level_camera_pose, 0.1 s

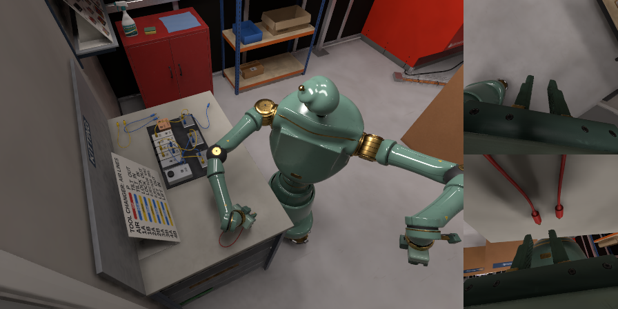R 94 1116 489, 50 72 49, -71 2 70, 28. L 608 873 229, 37 92 -13, -34 0 -94, 26. Base. Camera 2020, 0 80 60, 100 0 0
R524779372550572549429502570028 L652718307537592487466500406026 B500500500

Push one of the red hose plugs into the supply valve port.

R523780372550571550429501570028
